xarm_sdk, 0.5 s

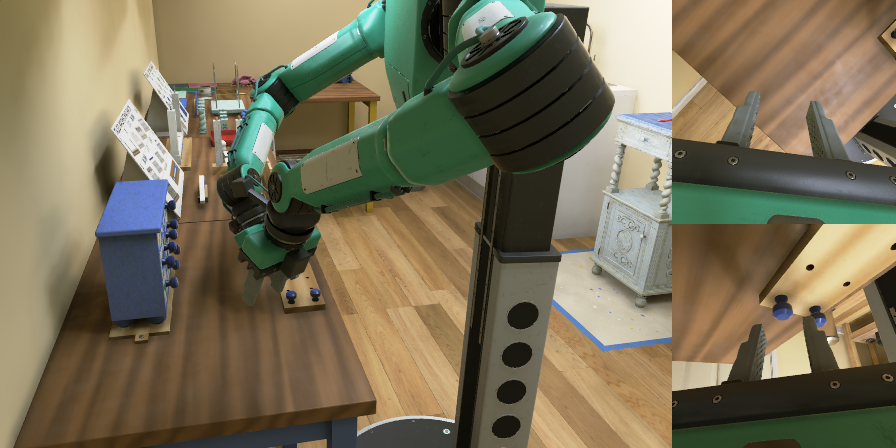R 363 33 66, -42 38 -82, -66 -75 0, 36. L 390 297 185, 29 -31 -90, -74 -68 0, 46. Base. Camera 343 1092 625, -7 -92 -39, -100 7 1
right.set_servo_cartesian([362.8, 33.3, 66.2, 180.0, 34.6, -41.6])
right.set_gripper_position(280)
left.set_servo_cartesian([390.0, 297.3, 185.0, -180.0, -25.2, -47.4])
left.set_gripper_position(357)
base.move(0.0, 0.0, 0.0)

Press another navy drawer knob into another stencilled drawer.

right.set_servo_cartesian([359.2, 35.4, 56.9, 180.0, 34.8, -42.2])
left.set_servo_cartesian([390.0, 297.2, 185.1, -179.9, -25.2, -47.5])
